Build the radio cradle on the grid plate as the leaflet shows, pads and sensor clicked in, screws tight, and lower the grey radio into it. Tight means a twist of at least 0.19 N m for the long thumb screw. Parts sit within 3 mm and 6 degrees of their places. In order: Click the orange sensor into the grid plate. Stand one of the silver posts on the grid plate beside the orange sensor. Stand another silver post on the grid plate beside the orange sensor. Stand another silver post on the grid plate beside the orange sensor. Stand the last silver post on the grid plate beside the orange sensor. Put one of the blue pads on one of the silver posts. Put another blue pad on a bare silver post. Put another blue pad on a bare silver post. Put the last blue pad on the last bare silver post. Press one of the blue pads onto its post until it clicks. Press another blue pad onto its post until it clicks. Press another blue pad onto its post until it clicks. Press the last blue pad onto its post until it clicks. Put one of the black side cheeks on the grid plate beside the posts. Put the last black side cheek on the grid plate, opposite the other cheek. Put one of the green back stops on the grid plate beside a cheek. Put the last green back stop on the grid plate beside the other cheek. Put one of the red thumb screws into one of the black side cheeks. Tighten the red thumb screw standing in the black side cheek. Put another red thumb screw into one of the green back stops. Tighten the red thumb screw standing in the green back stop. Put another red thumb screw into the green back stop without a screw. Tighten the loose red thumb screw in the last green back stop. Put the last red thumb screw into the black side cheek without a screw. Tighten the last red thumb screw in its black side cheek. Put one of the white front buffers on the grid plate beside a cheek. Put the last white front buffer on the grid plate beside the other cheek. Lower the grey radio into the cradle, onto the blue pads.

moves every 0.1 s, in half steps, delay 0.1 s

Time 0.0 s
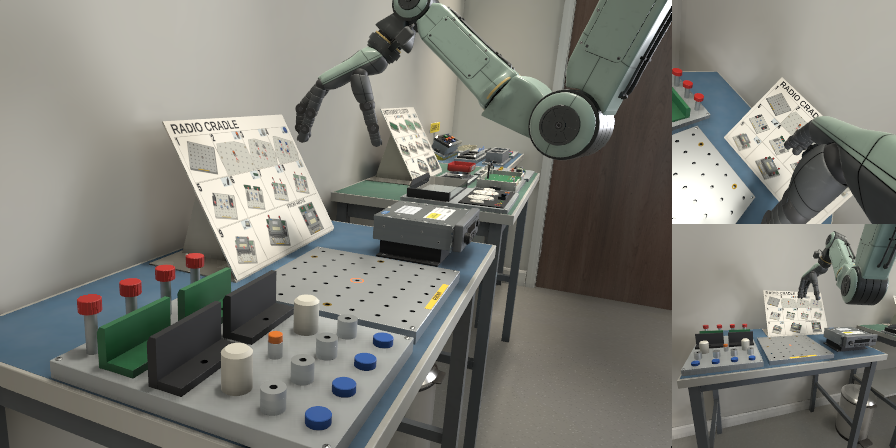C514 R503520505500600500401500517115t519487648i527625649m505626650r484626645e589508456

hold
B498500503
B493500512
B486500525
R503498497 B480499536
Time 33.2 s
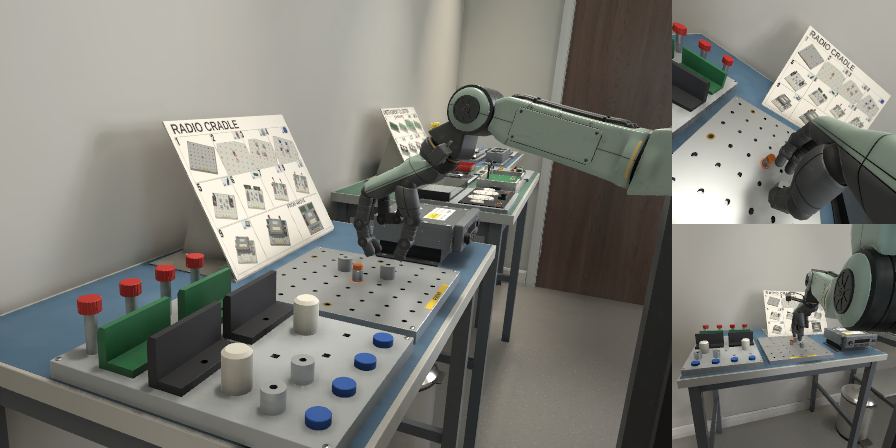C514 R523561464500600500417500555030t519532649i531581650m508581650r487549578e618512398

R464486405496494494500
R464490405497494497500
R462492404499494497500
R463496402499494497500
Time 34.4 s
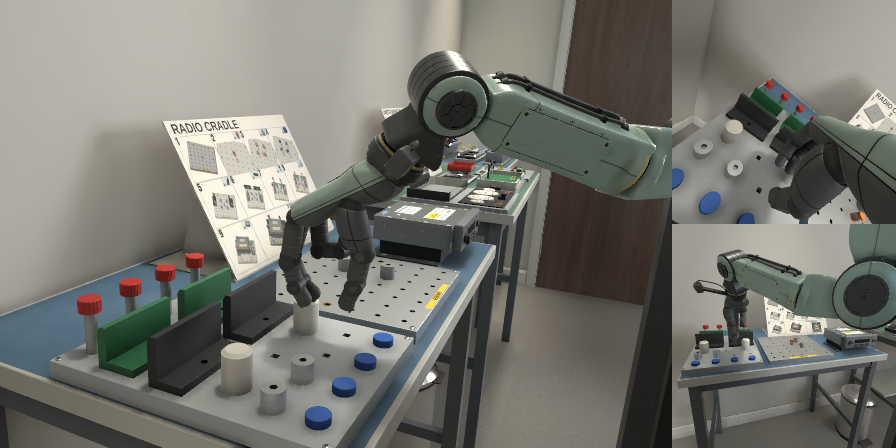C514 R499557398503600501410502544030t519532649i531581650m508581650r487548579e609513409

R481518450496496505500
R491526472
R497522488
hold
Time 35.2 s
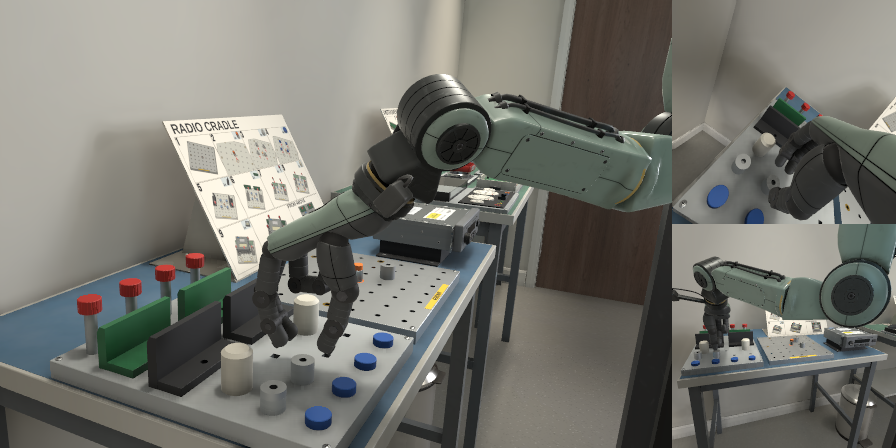C514 R495563385500600499409500541030t519532649i531581650m508581650r487548579e604513408

R498538499502500501500
R499540502
R500534500t500502500i500497500m500497500
R500518500t500505500i500494500m500494500
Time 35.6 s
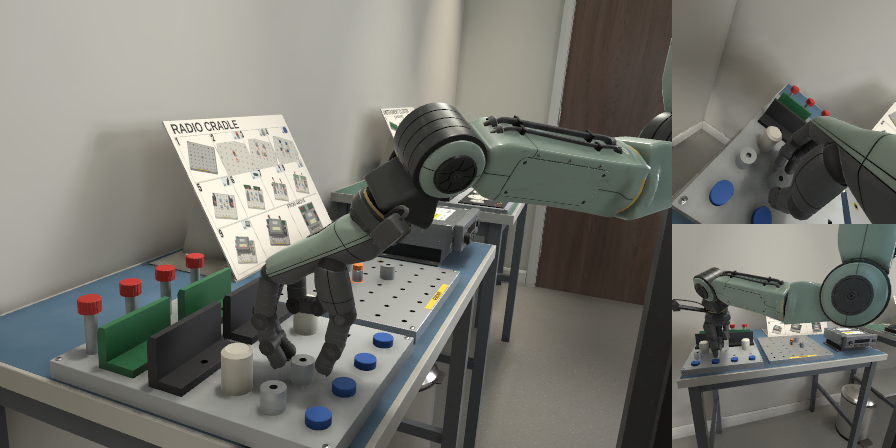C514 R494570385500600500409500541030t519532649i531581650m508581650r487548579e604513408

R500504500t500505500i500494500m500494500
Rt500505500i500494500m500494500
R500500500t500499500i500494500m500499500
Rt500499500i500496500m500499499
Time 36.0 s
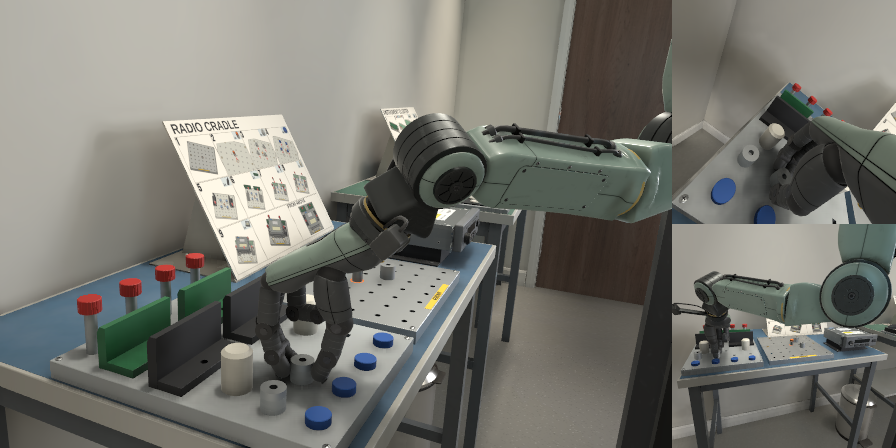C514 R494571385499600500409499541020t519535649i531574651m508575651r487548579e604513408

Rt501509498i499497499m500495498
Rt502516496i499495498m499493497r500500496
Rt502516496
R500496500t501515496i499493497m500492497
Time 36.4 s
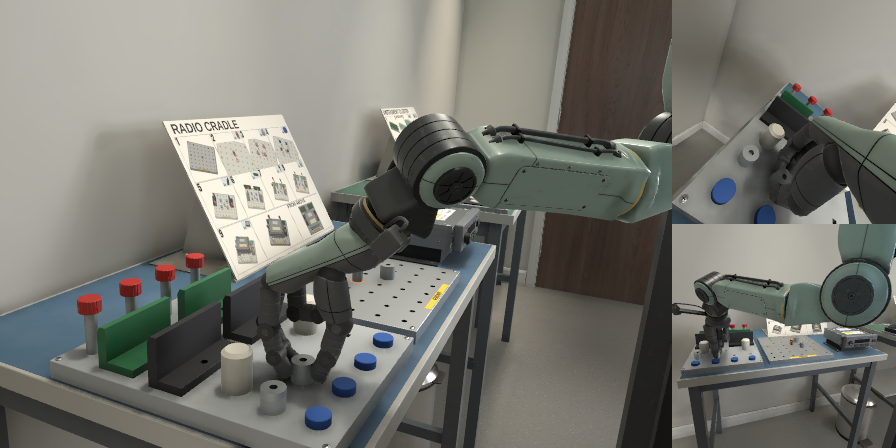C514 R494571385499600500409499541017t520537649i531572650m508574650r487548577e604513408

R499478502r500500497
R500456509r500500497
R503444532r500500497
R505442562t501515496m499492497r500501497
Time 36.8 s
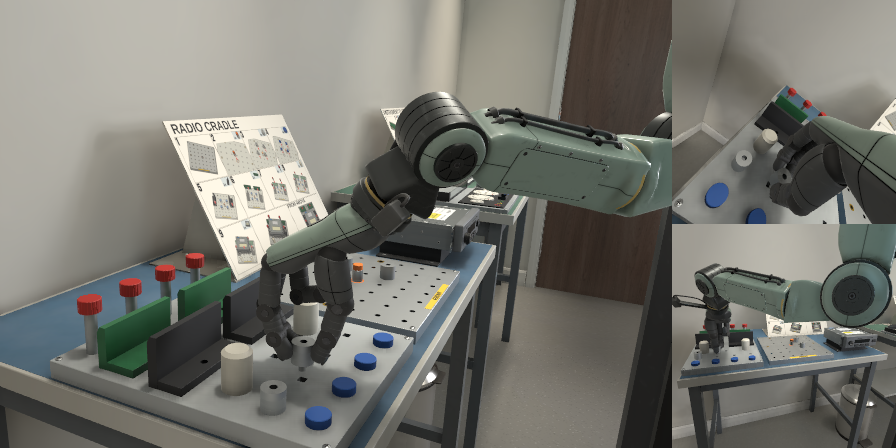C514 R494565387499600500409499541017t519537649i531572650m509574650r487548573e605513408

R507454591t502517495i498492498m499491497r500501497
R508468609t502520494i498491497m499490496r500501497
R509480616r500501498
R509488616502500501500r500501498
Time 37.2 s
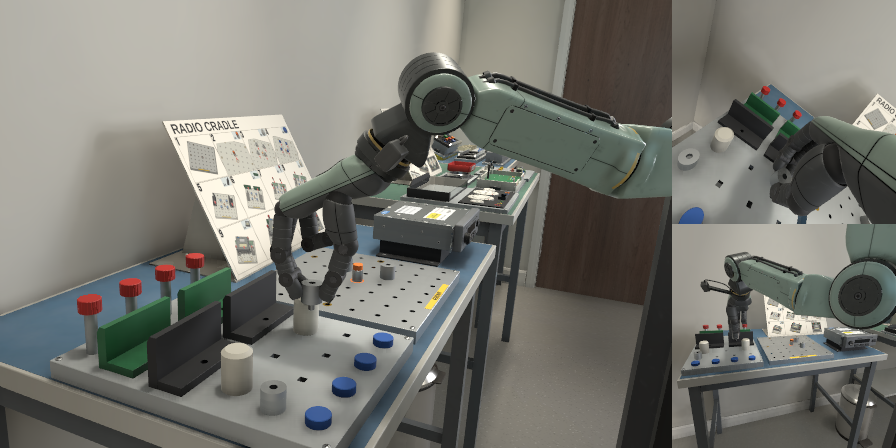C514 R496556407500600499409500541017t520537649i531572650m508573650r487550569e609513409

R507494615r500502499
R507498615
R507504615
R506510617504500502500
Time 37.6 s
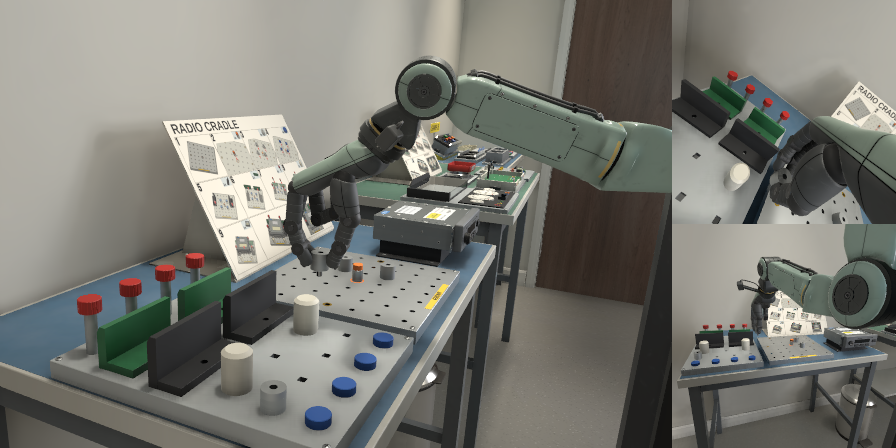C514 R498555433499600499409500541016t519537649i531572650m508573650r487552568e611513407

R507516615
R507530604
R507540587502502501500
R504546554
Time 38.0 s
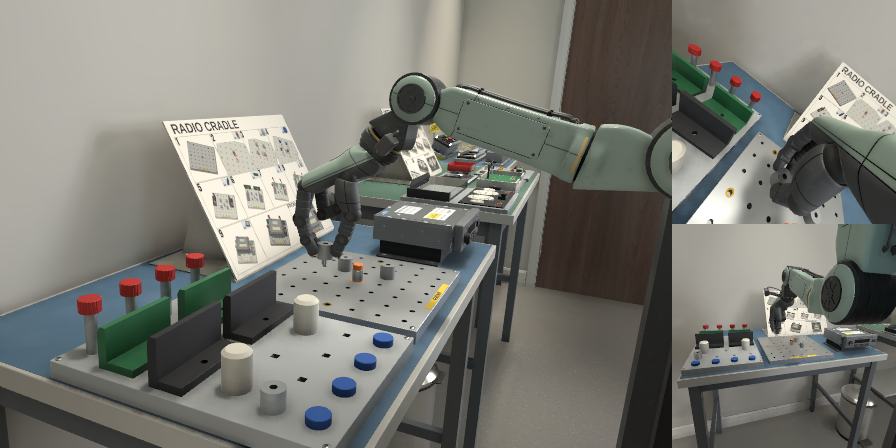C514 R499561459498600500409498540016t519537649i531572650m508573650r487552568e604513409

R500544524
R499528506
hold
Rt501517495i498493498m500492497
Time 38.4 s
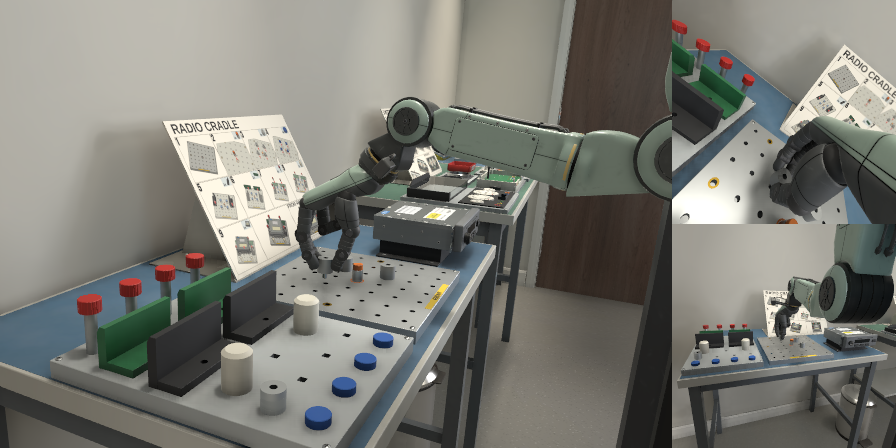C514 R499567463498600500409498541016t519537649i531572650m508573650r487552568e603513409

Rt501514496i499494498m500493497r499500499
hold
R500504500i499493498
R503510499
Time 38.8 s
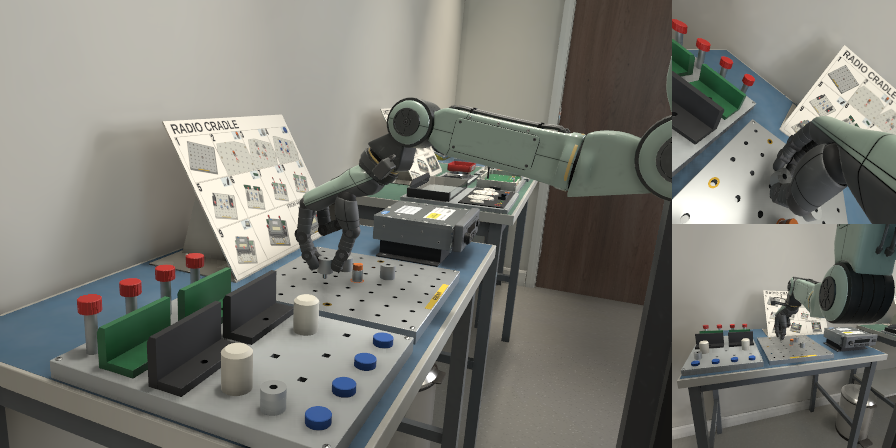C514 R499567462498600501409498541017t519537649i531572650m508574650r486552567e603513409

R503512499
R500508500
R500506500
R500506500
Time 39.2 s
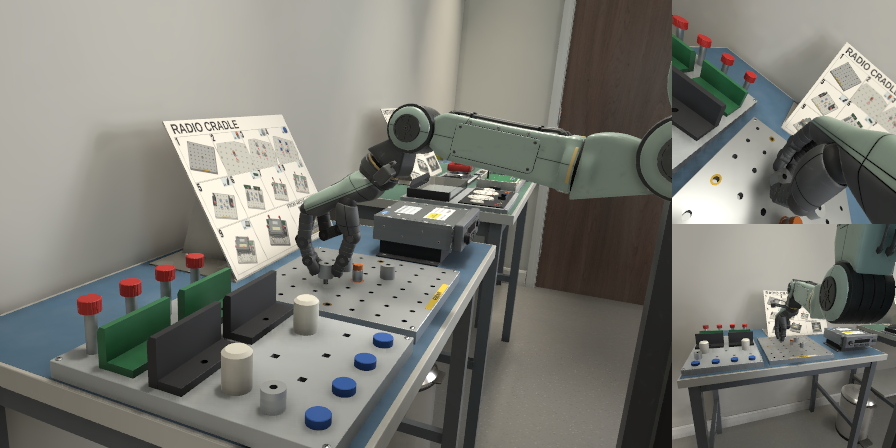C514 R500569462498600501409498541017t519537649i531572650m508574650r486552567e604513409

R500508500
R500508500
R500508500
R500510500
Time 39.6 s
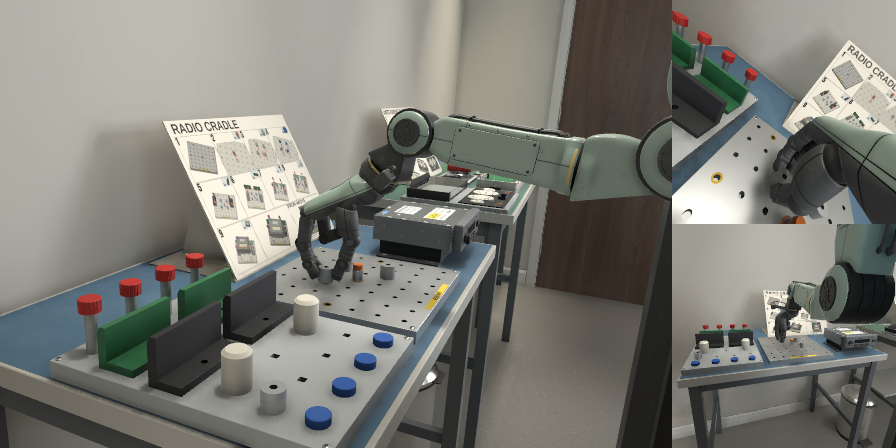C514 R500571462498600501409498541017t519537649i531572650m508573650r486552567e604513409

R500508500
hold
Rt502516495i498492497m499492497
Rt502518495m499491497
Rt502520494i498491497m499490496
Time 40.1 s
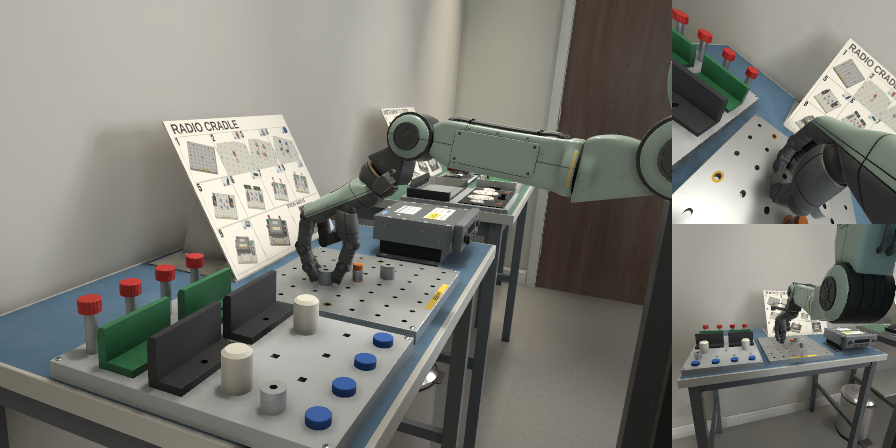C514 R500572462498600501409498541017t519537649i531572650m508573650r486552567e603513409

Rt501511497i499495498m500494498
Rt500501500i500499500m501500500
Rt500499500i500501500m500501500
Rm500501500
Rt500499500i500501500m500501500
Ri500501500m500501500
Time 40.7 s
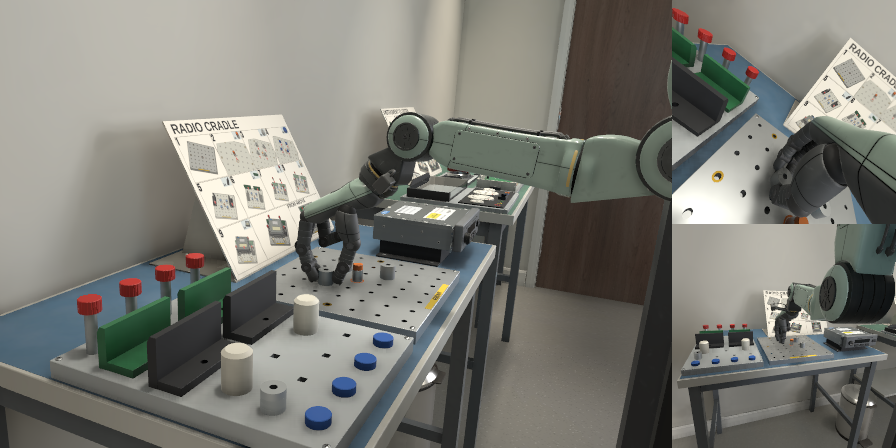C514 R500572462498600501409498541021t519535649i531574650m508575650r486552567e604513409

Rt500496500i500504500m500504500
Rt500499500i500501500m500501500
R500484500t500497500i500504500m500503500r500499502
R499464497i500505500m500503500r501498507
R499452484500498500500t500499500i500504500r501497508
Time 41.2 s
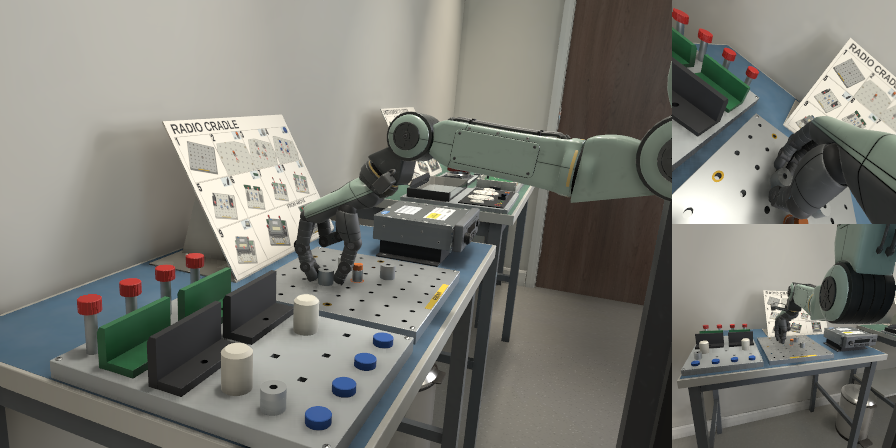C514 R500571462498600501409498541026t519533649i531576650m508578650r486551567e604513409

R496448465500492500500r501498508
R491452437498484499500r500499506
R488462406498476499500
R486474390498472499500
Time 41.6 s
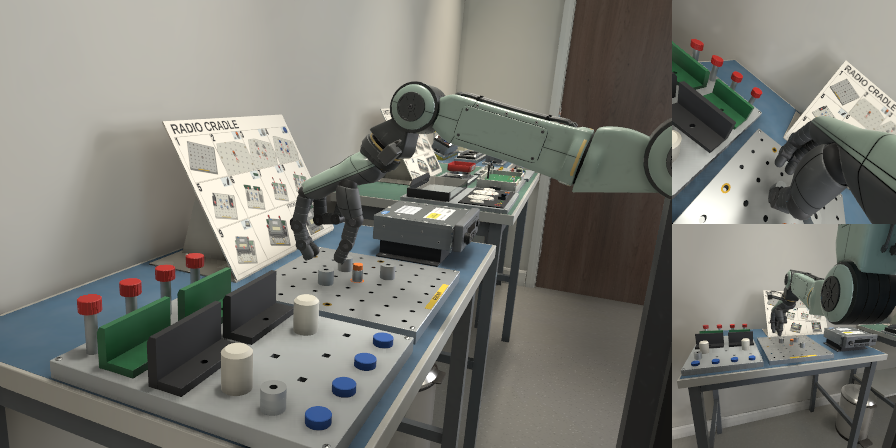C514 R499560455498600501406498535030t519531649i531580650m508581650r487548578e605513408

R485482383498472499500r500500501
R483486378498470499500
R484492376498468499500
R483496378498468499500
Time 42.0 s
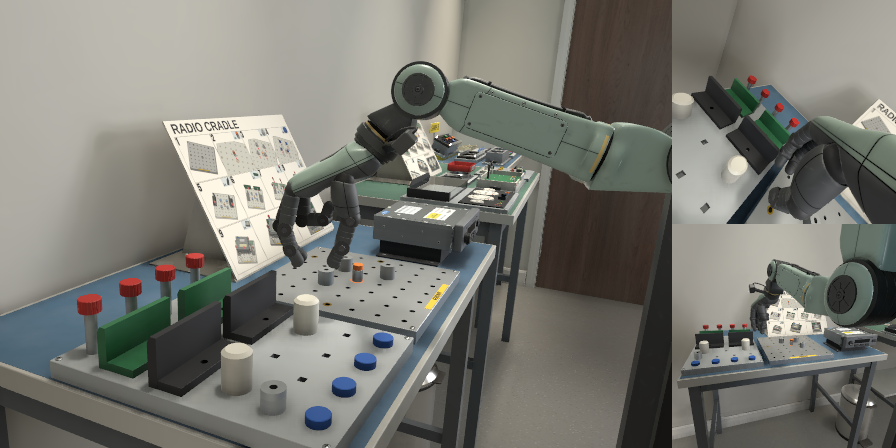C514 R496555429498600501401498514030t519531649i531580650m508581650r487548580e609513407

R485500379498470499500
R486502377498470499500
R486504377496470498500
R483508382496470498500
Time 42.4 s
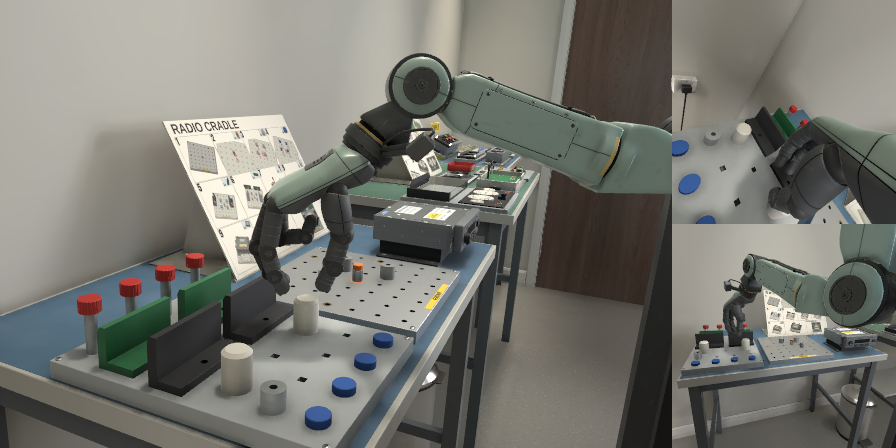C514 R492555402499600501400499491030t519531649i531580650m508581650r487548580e607513408

R483512387498470499500
R487514404497476501500
R491518423497480501500
R493526448497486501500
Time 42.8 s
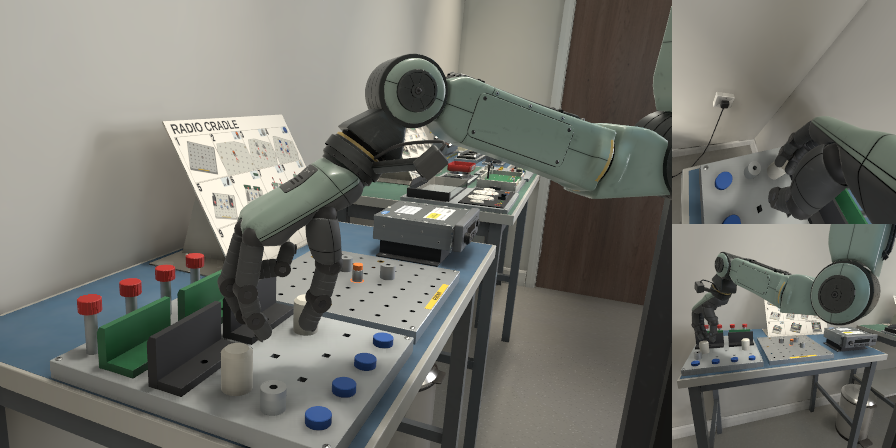C514 R489557376500600501405500469030t519531649i531580650m508581650r487548580e599513407

R495532473
R498524490498498499500
R499510497
R500502500
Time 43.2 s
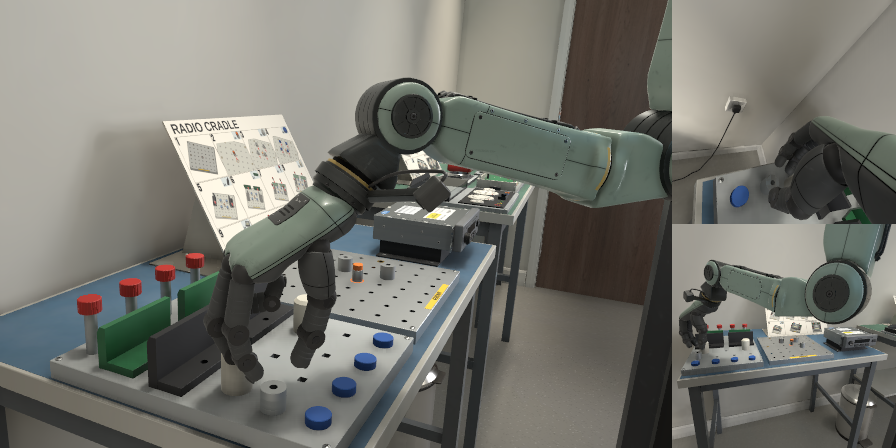C514 R488562371500600501407500465030t519531649i531580650m508581650r487548580e598513406

hold
hold
R500514500
R500534500
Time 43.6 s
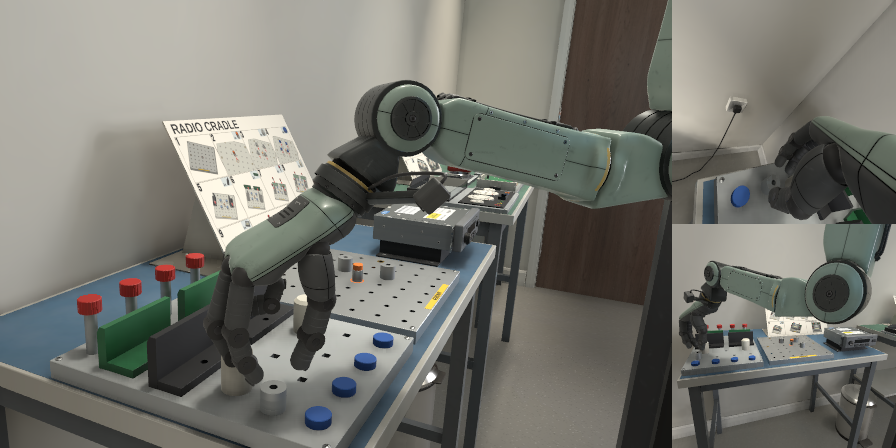C514 R488563371500600500407500464030t519531649i531580650m508581650r487548580e598513406

R500540500
R498534499t500502500i500498500m500498500
R500520500t500505500i500495500m500495500
R500508500t500506500i500494500m500494500
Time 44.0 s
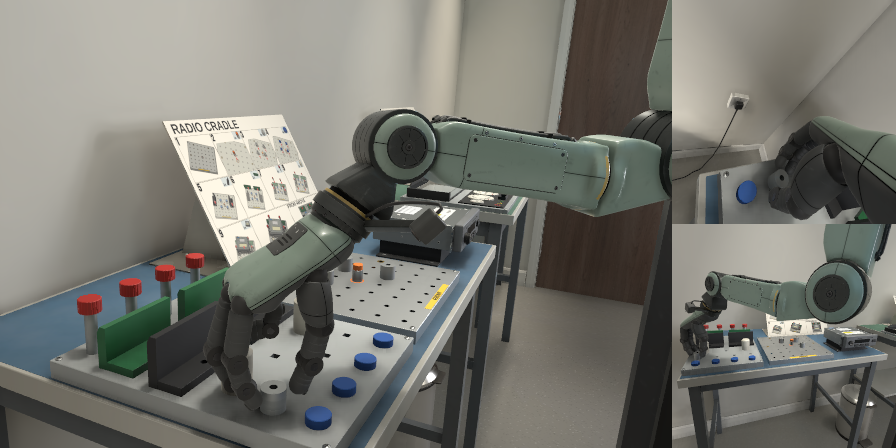C514 R488570371500600500407500464029t519532649i531580650m508580650r487548580e598513406

Rt500505500i500494500m500494500
Rt501500500i500494500m500494500
Rt500503499i499498499m500498499
Rt501511497i499496498m500496497r500500498
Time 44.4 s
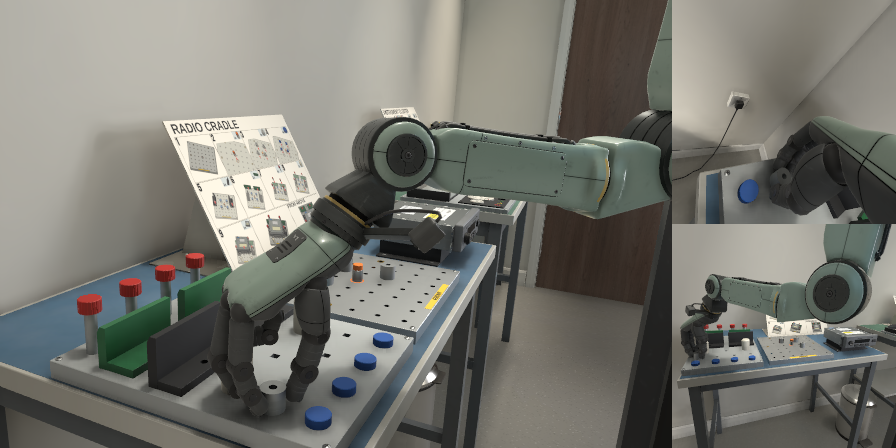C514 R488571371500600500407500464020t519535649i531573651m508574651r487548580e598513406

Rt501519494i499494497m500494496r500500496
Rt502521493i499491497m500491496
R502498501t502519494r500500496
R501482503t502517496i498492498r500500497
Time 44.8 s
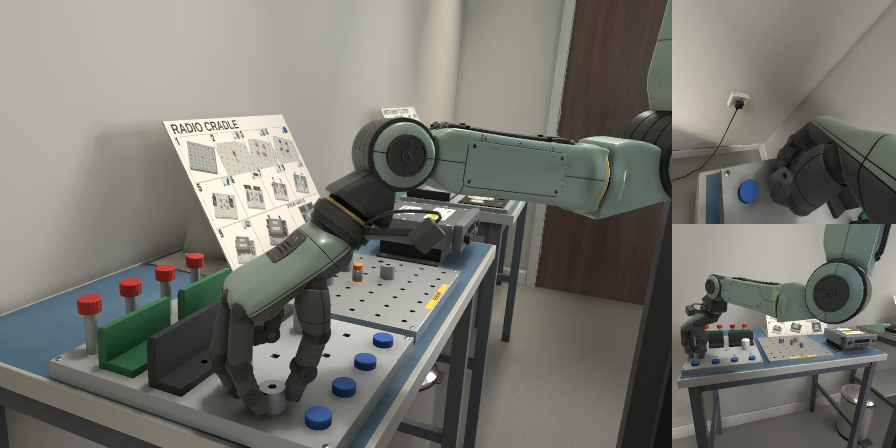C514 R488571371500600500407500464017t519538648i531573650m508574650r487548576e598513406

R502462505t501512497i498494498m499493497r500500497
R510452526500502500500r500501497
R521452556500506500500t501514496i499493498r500501497
R532460585500508500500t502516495i499492498m500492497r500501497
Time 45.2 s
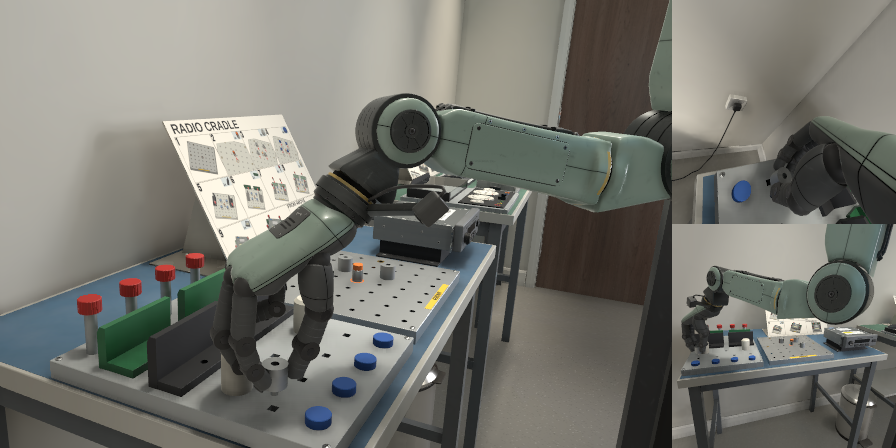C514 R489564373500600500406500465017t519538649i531573650m508574650r487549572e600513407

R539470608500510500500t502518495m500491497r500501497
R542482616500510500500t502518494i498491497
R542490616500510500500m500490496r500502498
R541496613501510498500
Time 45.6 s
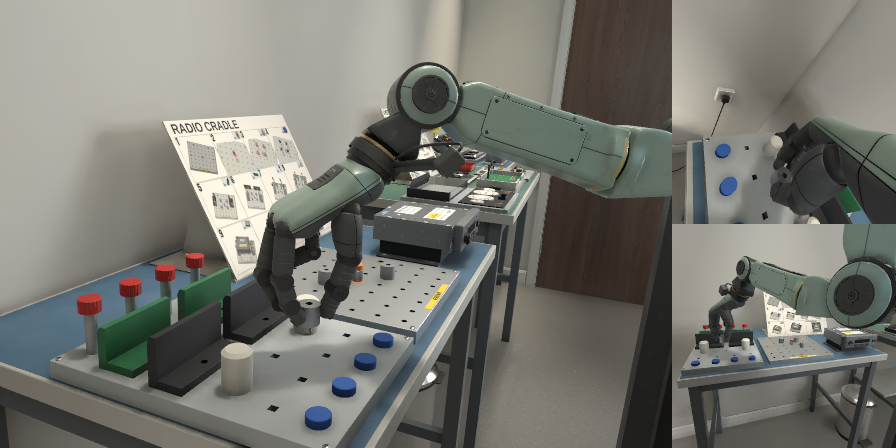C514 R497557395499600499404499472017t519538648i531573650m508574650r487550568e610513408

R541498613501510498500
R540500610503510499500
R541506609503510499500
R539508608503510499500
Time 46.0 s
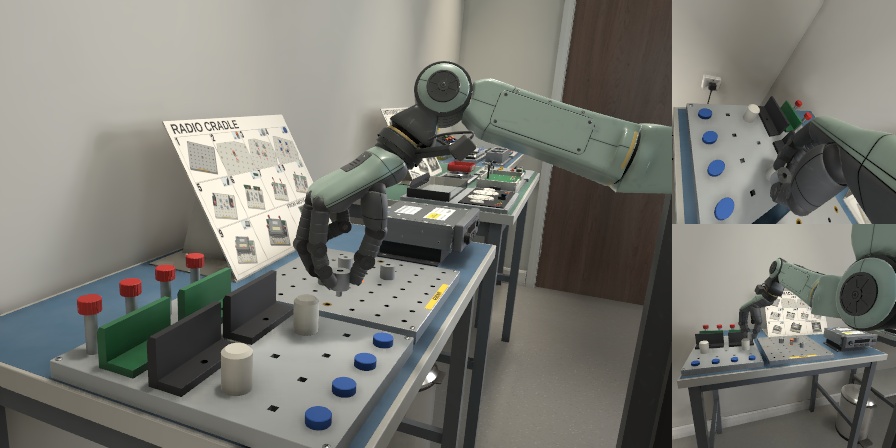C514 R506556420498600499402498479017t519538648i531573650m508574650r487552567e616513404

R538512610503510499500
R537518607503510499500
R532524594501510498500
R526530573501508498500
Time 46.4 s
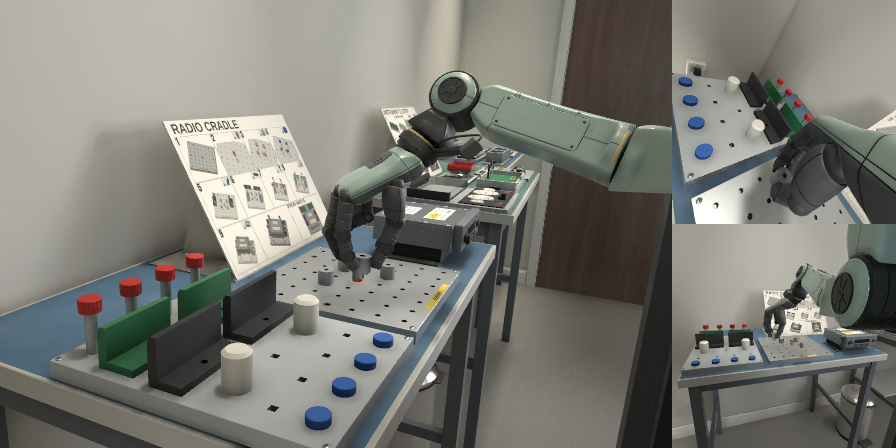C514 R514559443498600499401498486017t519538648i531573650m508574650r487552567e613513402

R517538545
R507538523503502499500
R502522510
R502506501
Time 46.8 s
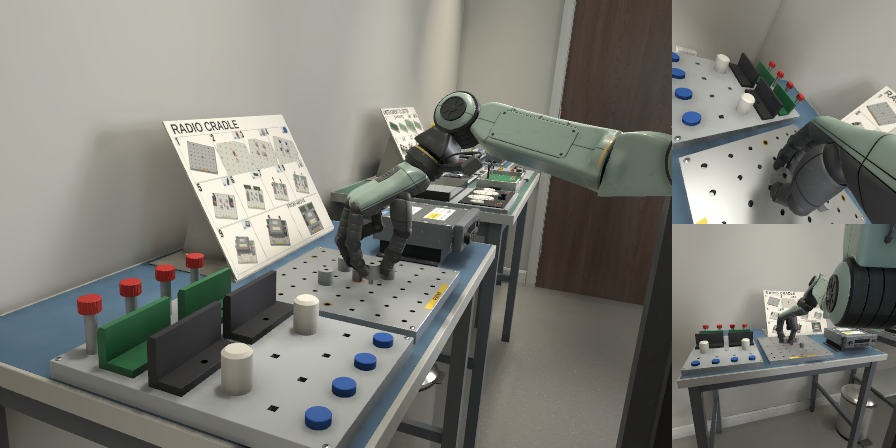C514 R518566454498600499401498490017t519538648i531573650m508574650r487552567e610513403

Rt502515496i499493498m499492497
Rt501512497i499494498m499493497
hold
R500506500t501513496
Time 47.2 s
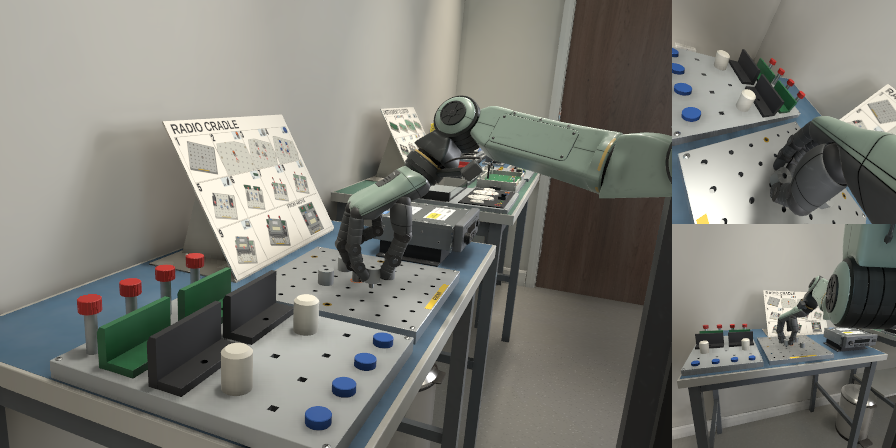C514 R518567454498600499401498490017t519537648i531573650m508574650r487552567e610513403

R502510501501500498500
R502510501
R500508500
R500506500
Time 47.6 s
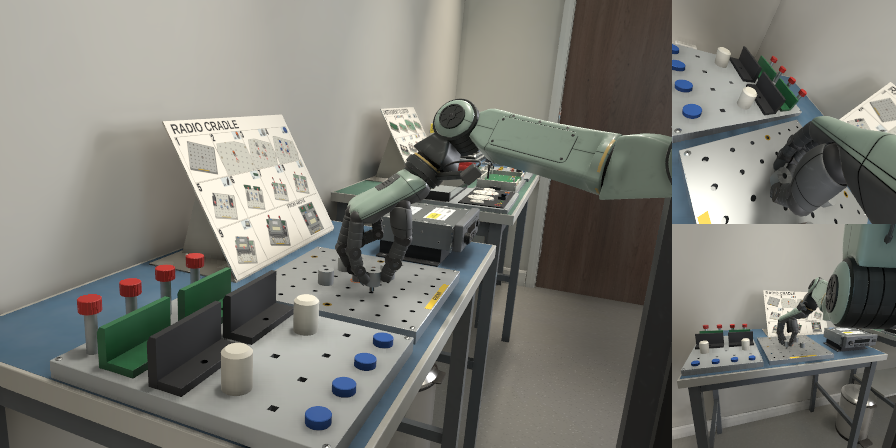C514 R519569454499600500401499490017t519538648i531573650m508574650r487552567e610513403

R500506500
R500508500
R500508500
R500508500
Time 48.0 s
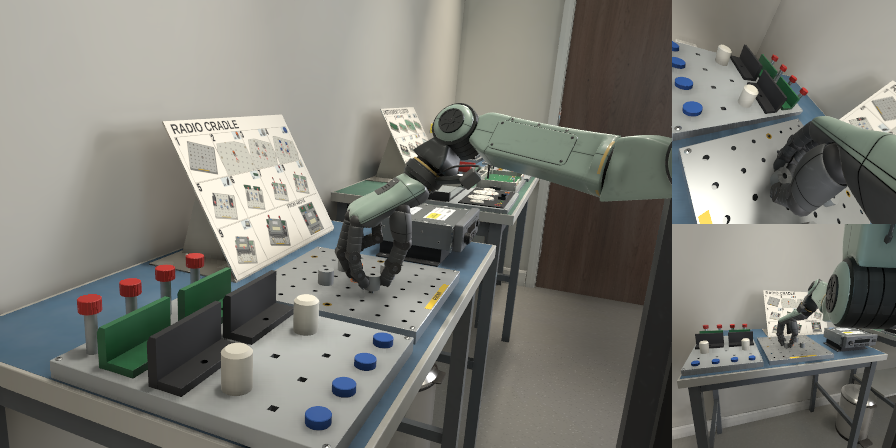C514 R518571454499600500401499490017t519538648i531573650m508574650r487552567e610513403

R500508500
R500506500
hold
Rt502515496i499493498m500493497
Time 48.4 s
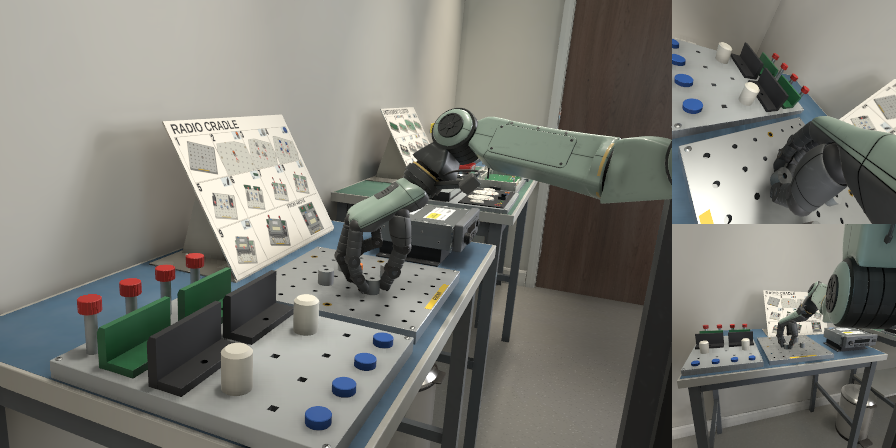C514 R518572454499600500401499490017t519538648i531573650m508574650r487552567e610513403

hold
Rt501512497i499494498m500494498
Rt500505499i499498499m500498499
R500502500500502500500t500499500i499500500m499500500
Ri500501500m500501500
Rt500499500i500501500
Ri500501500m500501500
Rt500498500i500502500m500502500
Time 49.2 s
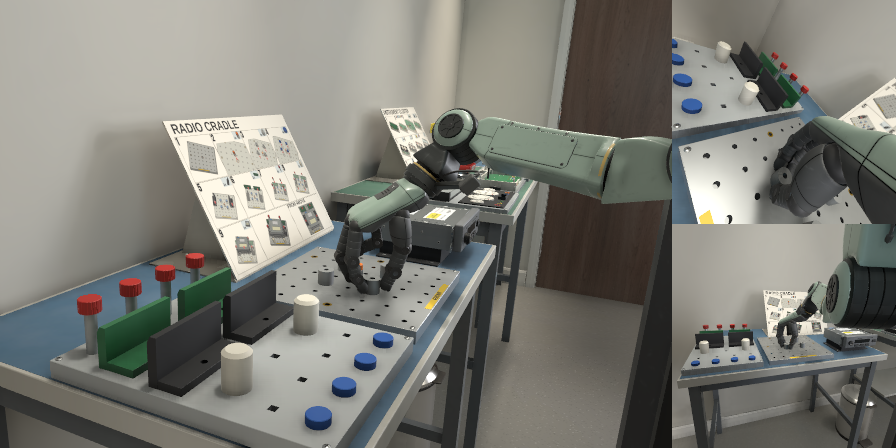C514 R518572454499600500400499491021t519535649i531575650m508576650r487552567e611513403

Rt500497500i500503500m500504500
R500490500m500503500
R500476500t500499500i500503500r500498505
R500466500r500497508
R500464500r500497508
